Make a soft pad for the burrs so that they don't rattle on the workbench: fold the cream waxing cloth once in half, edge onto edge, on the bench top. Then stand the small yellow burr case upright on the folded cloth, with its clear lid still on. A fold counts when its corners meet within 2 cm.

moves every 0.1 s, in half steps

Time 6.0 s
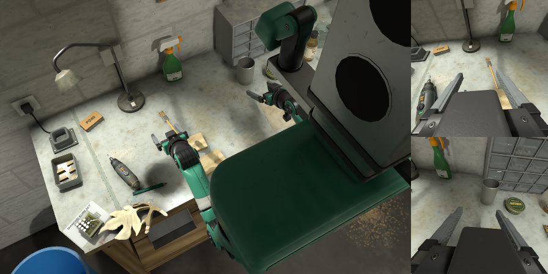C560 R546766462462554576589500545080e596747362 L456766417462554575589500545080e506747318

R500500500500500500460 L500500500500500500460
R504500495500500500460 L516500501500502500460
R509500486502498501460 L542500501502506501460
R517502474504498501460 L573502501502510501460
R522504465504496501469 L599504501504514501465
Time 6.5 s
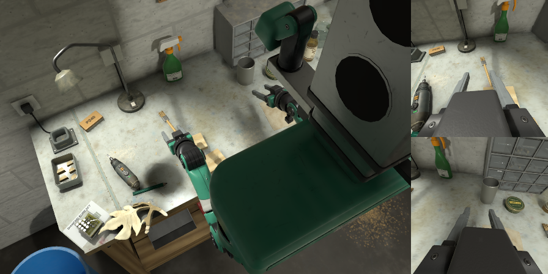C560 R548766459461553576589500545037e597748360 L464766417465553577591500542041e508747316

R527502458 L617504503504516501500
R530502453501496503500 L626502502504516501500
R532502449501494503500 L628502503504518499500
R534504448502494501500 L628502503504518499500
R533504446502494501500 L628502503504518499500
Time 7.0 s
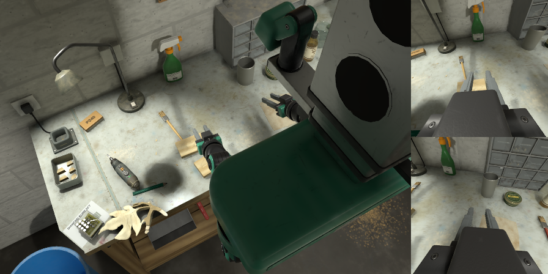C560 R554767449458551575587500549028e603750350 L491767418474551582595500530028e515750309

R535504446504494501500 L628502503506518502500
R535504446503494503500 L628504503504518501500
R535504446503494503500 L628504503504518501500
R533502446503494503500 L630502503504518499500
R533502446504494501500 L628502501504518499500
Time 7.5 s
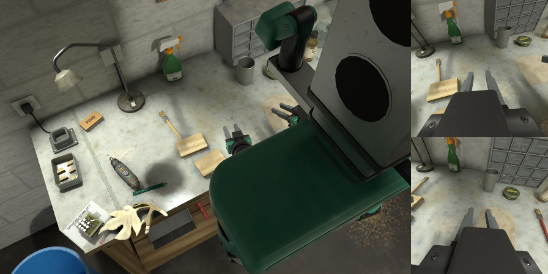C560 R562767437454549574585500553028e608751336 L519768419484548586598500518028e519750307

R532504448 L624502502504518499500
R530504453504496501500 L620502502504518501500
R522502465 L592502501504514501500
L552500501
L519500500
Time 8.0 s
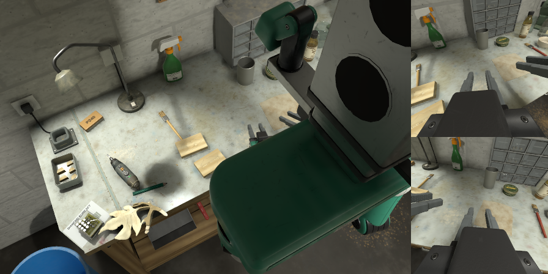C560 R567768429452547574584500554028e610749325 L539768419492545589600500509028e523750308

hold
hold
hold
B500495500
B501482500
B501466500
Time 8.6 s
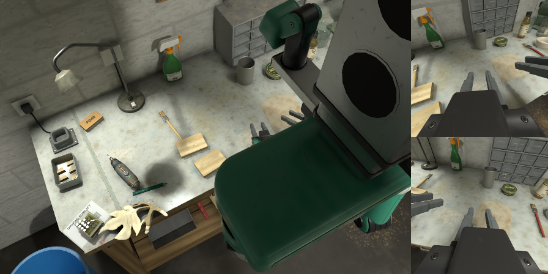C560 R571768431452547574584500554028e613749326 L542768421493545589600500508028e525750310

B501452500
B502447500
B502450499
B501460499
B501476500
